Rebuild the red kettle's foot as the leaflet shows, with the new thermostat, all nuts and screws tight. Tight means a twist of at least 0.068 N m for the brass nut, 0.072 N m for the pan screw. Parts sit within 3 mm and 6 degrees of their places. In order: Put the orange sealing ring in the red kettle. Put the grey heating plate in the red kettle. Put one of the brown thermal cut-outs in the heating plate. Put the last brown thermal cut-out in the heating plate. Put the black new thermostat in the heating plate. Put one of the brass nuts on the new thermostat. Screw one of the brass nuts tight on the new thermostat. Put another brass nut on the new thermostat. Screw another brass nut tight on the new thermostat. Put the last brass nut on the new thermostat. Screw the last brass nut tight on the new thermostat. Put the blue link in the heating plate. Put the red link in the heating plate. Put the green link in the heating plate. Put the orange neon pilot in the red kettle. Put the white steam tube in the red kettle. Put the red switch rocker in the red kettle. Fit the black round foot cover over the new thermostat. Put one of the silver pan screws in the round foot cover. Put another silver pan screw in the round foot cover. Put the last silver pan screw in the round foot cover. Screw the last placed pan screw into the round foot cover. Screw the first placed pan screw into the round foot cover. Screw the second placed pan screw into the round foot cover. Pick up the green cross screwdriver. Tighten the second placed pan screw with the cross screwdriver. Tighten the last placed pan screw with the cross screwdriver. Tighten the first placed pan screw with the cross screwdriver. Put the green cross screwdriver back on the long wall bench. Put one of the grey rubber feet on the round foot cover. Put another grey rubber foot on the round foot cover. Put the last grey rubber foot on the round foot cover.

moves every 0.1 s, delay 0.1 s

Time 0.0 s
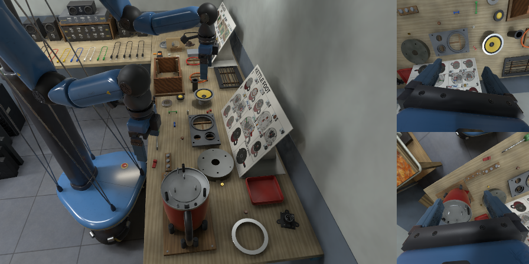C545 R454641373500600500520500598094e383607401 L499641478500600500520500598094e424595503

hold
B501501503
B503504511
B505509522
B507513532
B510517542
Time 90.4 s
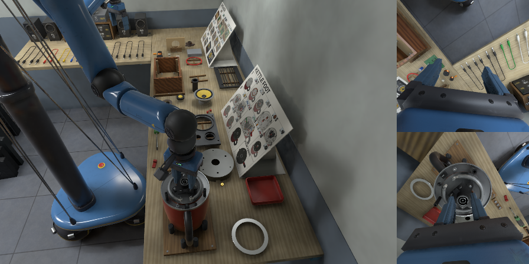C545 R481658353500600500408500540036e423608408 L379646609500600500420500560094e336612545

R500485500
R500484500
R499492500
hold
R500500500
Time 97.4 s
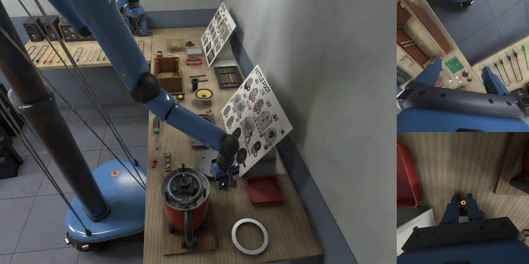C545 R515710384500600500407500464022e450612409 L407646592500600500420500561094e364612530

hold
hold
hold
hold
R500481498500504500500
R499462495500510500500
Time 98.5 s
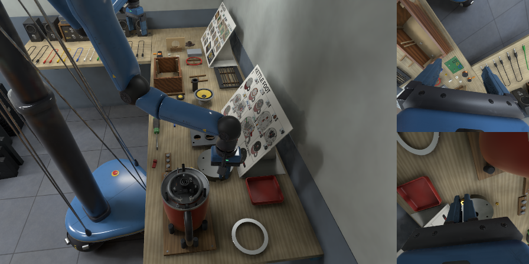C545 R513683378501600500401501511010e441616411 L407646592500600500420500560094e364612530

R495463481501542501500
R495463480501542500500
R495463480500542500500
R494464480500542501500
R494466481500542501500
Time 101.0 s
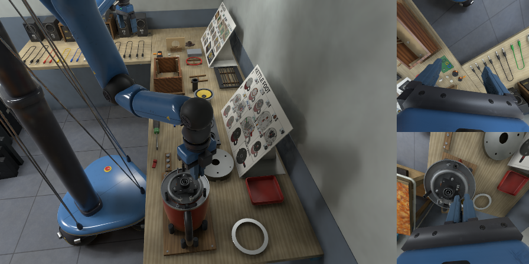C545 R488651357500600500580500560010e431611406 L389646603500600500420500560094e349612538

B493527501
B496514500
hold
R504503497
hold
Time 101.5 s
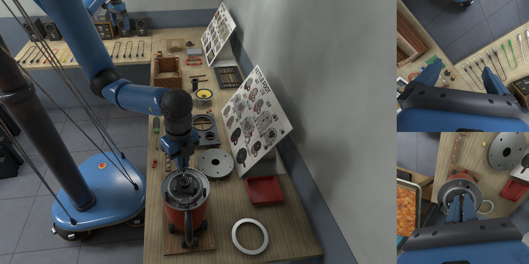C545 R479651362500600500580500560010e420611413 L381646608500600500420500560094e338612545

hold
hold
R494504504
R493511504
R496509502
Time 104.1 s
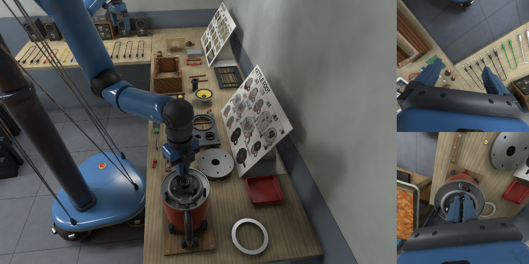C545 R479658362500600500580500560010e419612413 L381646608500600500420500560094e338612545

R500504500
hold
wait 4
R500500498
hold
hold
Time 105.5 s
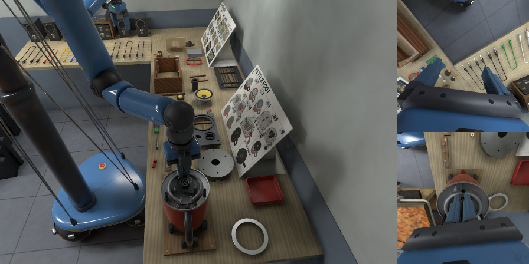C545 R480659362500600500598500520010e420612413 L381646608500600500420500560094e338612545

R503502498500556500500
R502501498500555500500
R502502497500555500500
R502502497500555500500
R501502496499555500500
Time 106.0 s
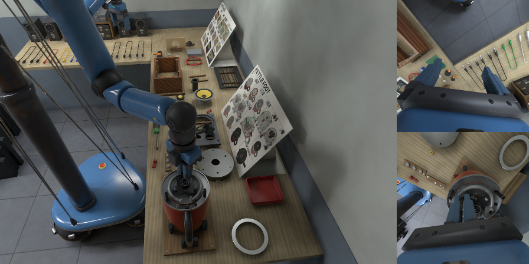C545 R481659362500600500566500425010e421611413 L381646608500600500420500560094e338612545

R501501497500552500515
R500501497500532500503
R500500499500507500500
R501495501500479500500
R502490503499456500500
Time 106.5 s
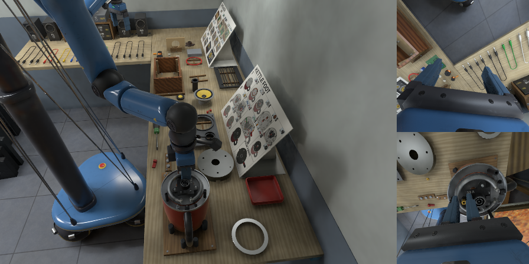C545 R482659361500600500519500402015e421611412 L381646608500600500420500560094e338612545

R499492502499447500504
R496497501500445500500
R496501501500445500500
R497502501500445500500
R497506501500446501500
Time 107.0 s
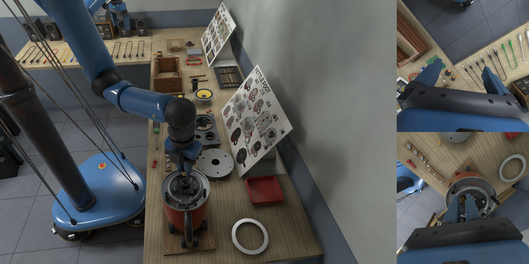C545 R481656362500600500593500464017e421611413 L381646608500600500420500560094e338612545

R497509500500446501500
R497506499500445500500
R497502499500449500500
R499501499500469500500
hold
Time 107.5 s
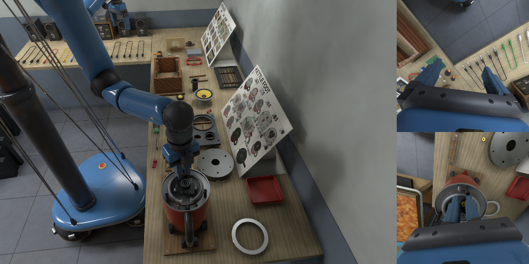C545 R479659362500600500583500556019e419612414 L381646608500600500420500560094e338612545

R501500499500497500500
hold
R500500500
R500500500500503500500
R500499501500520499500
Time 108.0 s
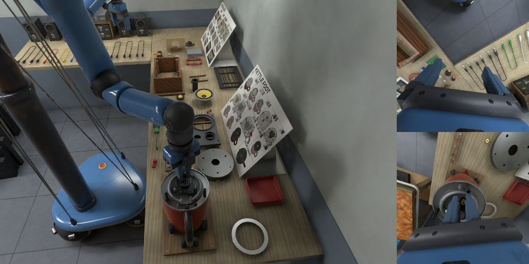C545 R479659362500600500580500560017e419612413 L381646607500600500420500560094e338612545

R501499502500537499500
R502500501500545500500
R502500500501543500483
R501500500501527500500
hold
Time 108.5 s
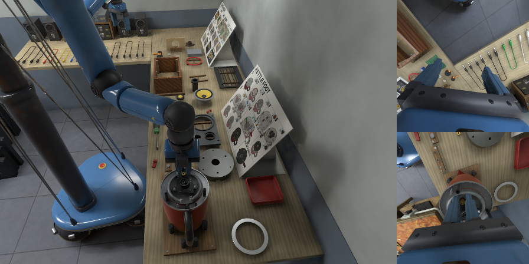C545 R480659362500600500600500496017e420612413 L381646608500600500420500560094e338612545

hold
hold
hold
R500500500500503500500
R501500499500519500500
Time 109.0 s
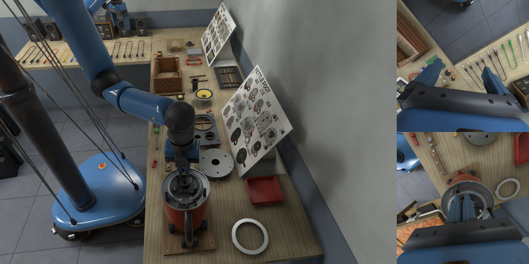C545 R480659362500600501600500493009e420612413 L381646608500600500420500560094e338612545

R501500499500536500500
R502500499499544500500
R502500498500545500500
R502500498500545500500
R502500497500545500500
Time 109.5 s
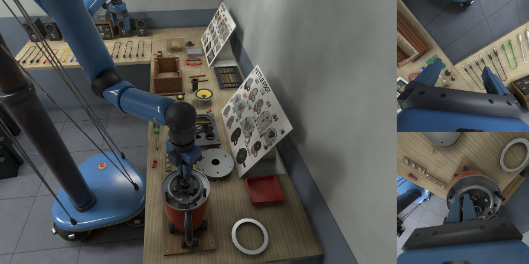C545 R481659362500600500570500429009e420611413 L381646608500600500420500560094e338612545

R501500497500545500500
R500500497500542500515
R500500498500526500504
hold
hold
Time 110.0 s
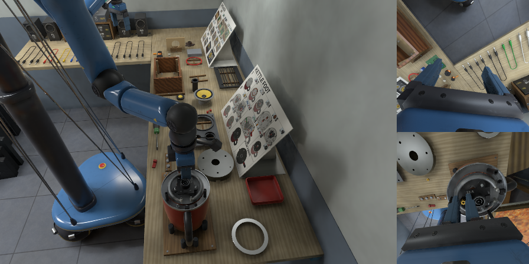C545 R482659361500600501512501401023e421611412 L381646608500600500420500560094e338612545

hold
hold
R500499500499496500500
R501494501499477500500
R502489503500456500504
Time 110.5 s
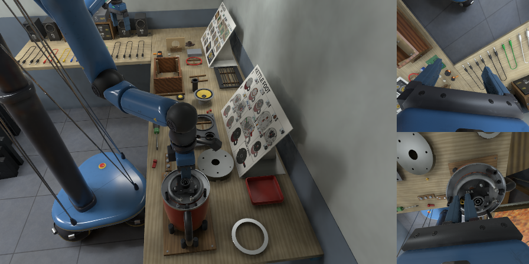C545 R482659361500600500519500402013e421611412 L381646608500600500420500560094e338612545

R499491502500447500500
R497496501500445500500
R496500500500445500500
R497503500500445500500
R497507501500446500500
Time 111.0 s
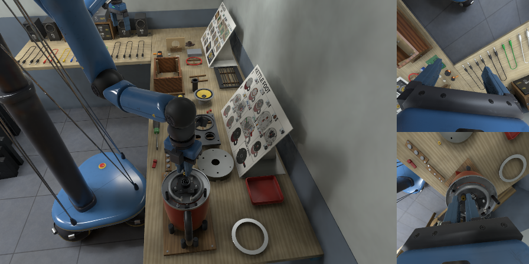C545 R481656362500600500593500464017e421611413 L381646608500600500420500560094e338612545

R497509501500446500500
R497506500500446500500
R497503499500449500500
R498502499500468501500
hold
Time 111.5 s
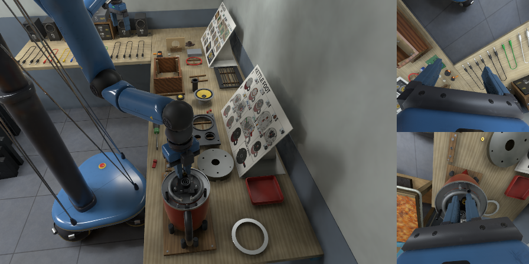C545 R479659362500600500582500557017e419612414 L381646608500600500420500560094e338612545

hold
hold
R501497498
R501493498500500499496
R500490499
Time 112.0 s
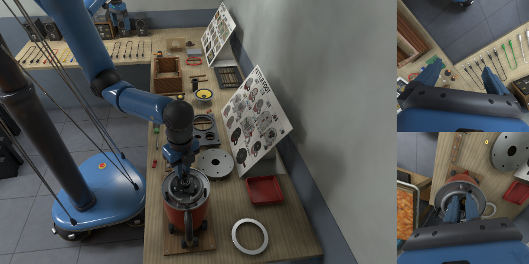C545 R479658362500600500580500560017e419612413 L381646608500600500420500560094e338612545

R500492500
R500495501
R501498501
R501500501
hold
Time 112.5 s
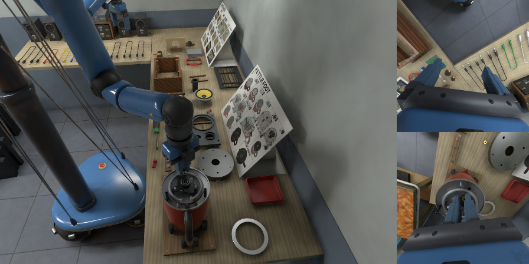C545 R479655362500600500580500560013e420612413 L381646608500600500420500560094e338612545

hold
R500500500
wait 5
R500500501
hold
hold
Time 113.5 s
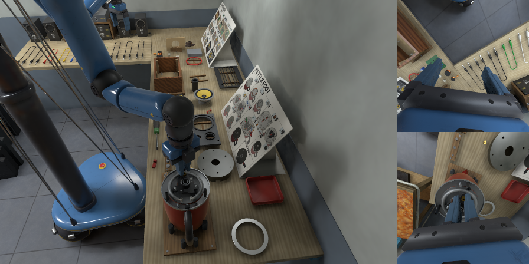C545 R480655362500600500580500560013e420612413 L381646608500600500420500560094e338612545

hold
R500504500500501500500
R500508500
R500509500500501500500
R500508500
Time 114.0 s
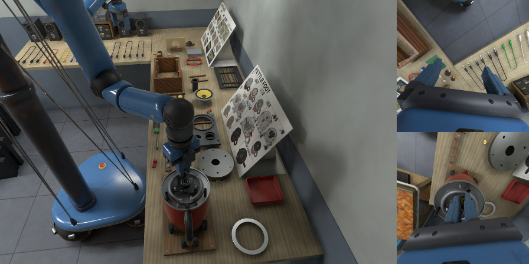C545 R480658362500600500581500559013e420612414 L381646608500600500420500560094e338612545

R500505500
hold
hold
hold
R501500500500514500500
R501500500500529500500
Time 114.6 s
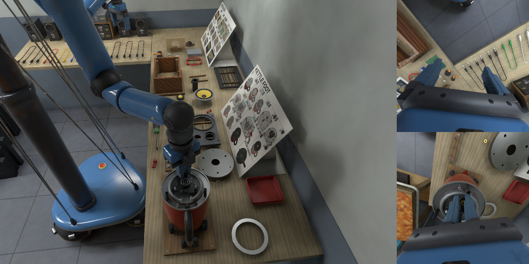C545 R480659362500600500583500556013e419612414 L381646608500600500420500560094e338612545

R502500501500534500500
R502499501500531500487
R501499500500519500500
R500500500500507500500
hold
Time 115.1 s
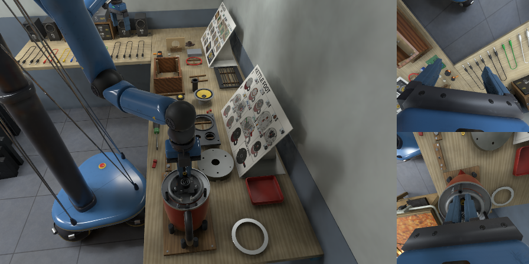C545 R481659363500600500599500511013e420612414 L381646608500600500420500560094e338612545

hold
hold
R500500500500503500500
R501500499500521500500
R502500499500541500500
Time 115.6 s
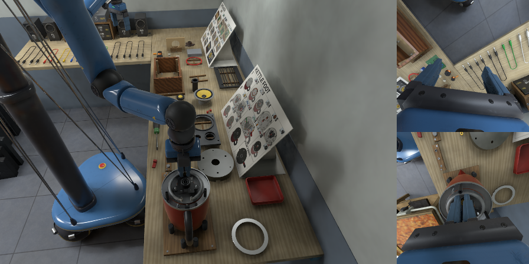C545 R481659363500600500600500504009e420612414 L381646608500600500420500560094e338612545

R502500499500550500500
R502500498500551500500
R502500498500551500500
R502500498500551500500
R501500497500551500500
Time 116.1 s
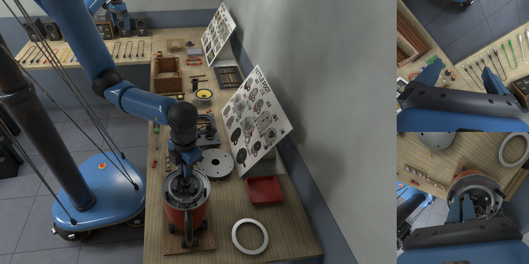C545 R482659362500600500561500421009e421611413 L381646608500600500420500560094e338612545

R501500497500548500515
R500500498500529500504
R500500499499509500500
hold
R500499500500496500500
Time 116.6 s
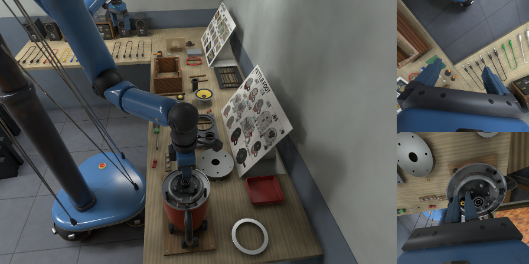C545 R482659361500600500511500401013e421611412 L381646608500600500420500560094e338612545

R501494502500477500500
R502488503500456499503
R499491503500447500500
R496497501500446500500
R496501501500446500500
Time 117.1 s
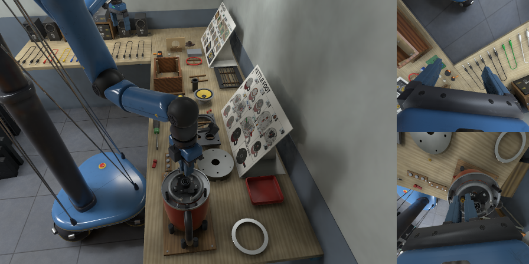C545 R482656362500600500570500428013e421611413 L381646608500600500420500560094e338612545

R497503501500446500500
R497506501500445500500
R497508500500445500500
R497506499500446500500
R497503499500450500500
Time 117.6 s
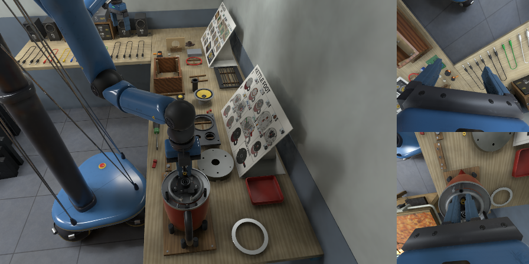C545 R480659363500600500597500524016e420612414 L381646608500600500420500560094e338612545

R498501499500469500500
R501501498500489500500
hold
hold
R500499500500500500484
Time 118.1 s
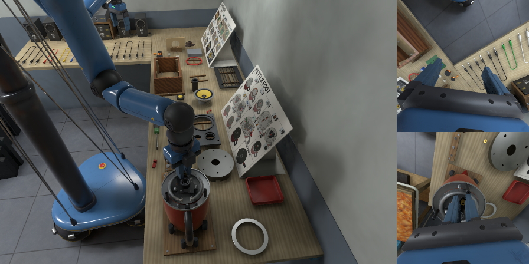C545 R480660362500600501581500559016e420612414 L381646607500600500420500560094e338612545

R499499501
hold
hold
hold
hold
R500500500500504500500
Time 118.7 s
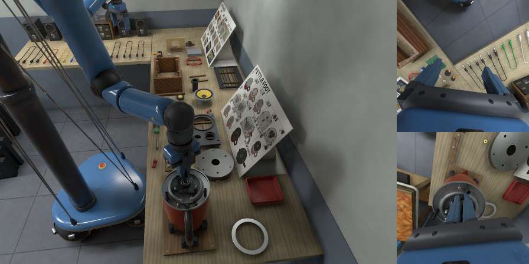C545 R480660362500600500581500559009e419612414 L381646608500600500420500560094e338612545

R501500500500524500500
R502499501499544500500
R503499500499552500500
R503499500500554500500
R503500499500555500500
